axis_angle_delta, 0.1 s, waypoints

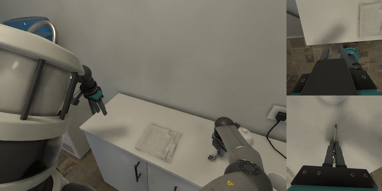R 556 -338 14, 19 -16 -97, -63 -78 0, 6. L 383 226 206, 18 1 -98, 1 -100 -1, 34. Camera 18 -227 676, 70 41 -58, 48 -88 -4

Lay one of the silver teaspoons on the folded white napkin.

right position: 0.0 0.0 2.0; rotation: -0.68 0.67 -0.29 0.1; gripper: 0.4
left position: 0.0 0.0 0.0
